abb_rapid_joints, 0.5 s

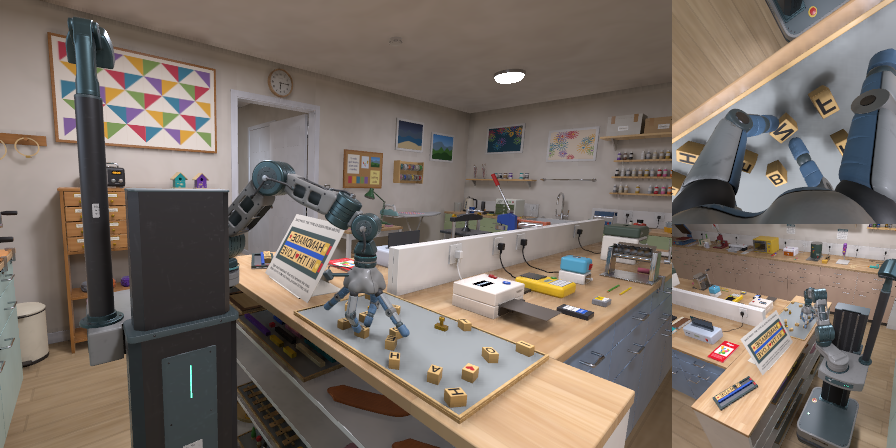R joints 125 19 35 86 0 59 -68, -396 -394 42, 0 0 -100, 24 -97 0, 26, tips 0 -22 158, 124 0 138, 0 23 158, -124 0 138. Torso joints 576. Base. Camera -1026 184 417, 79 -60 -13, -60 -80 3
MoveAbsJ [125.3,18.8,35.0,86.3,0.3,58.8,-68.3], vmax, fine, tool0;
g_MoveTo 26.2;
Set_thumb [0.0,-22.4,157.7];
Set_index [123.9,0.0,138.2];
Set_middle [0.0,22.8,157.7];
Set_ring [-123.9,0.0,138.3];
Set_torso [575.6];
Set_base [0.0,0.0,0.0];

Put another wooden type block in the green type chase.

MoveAbsJ [125.2,19.0,35.4,86.8,0.3,57.8,-68.3], vmax, fine, tool0;
g_MoveTo 19.3;
Set_thumb [0.0,-16.4,157.7];
Set_index [124.4,0.0,137.9];
Set_middle [0.0,16.8,157.7];
Set_ring [-124.4,0.0,138.3];
Set_base [0.1,0.0,0.0];
